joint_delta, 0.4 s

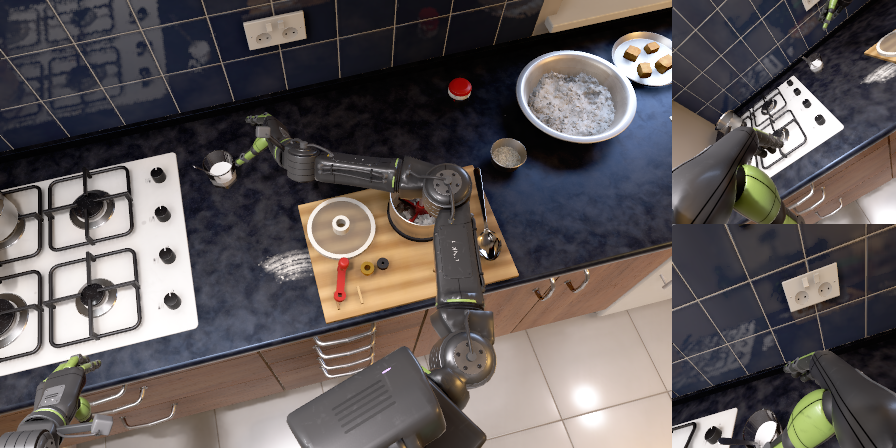R joints 99 47 -102 81 43 -45 133, 724 -279 202, 66 48 -58, 59 -81 0, 96, tips 15 -12 123, 21 104 125, 4 106 125, -13 107 121, -28 104 102. L joints 82 67 -50 108 92 -84 11, 458 284 250, 1 -4 -100, -86 50 -3, 96, tips 15 12 123, 21 -106 124, 4 -106 125, -13 -107 122, -28 -104 102. Torso joints 388. Base. Camera 3 62 1263, 35 -28 -89, -69 -72 -4

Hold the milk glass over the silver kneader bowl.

R424450495433417547572500t500500500i500502500m500500500l500500500 L499500500501500501500500 B500500500
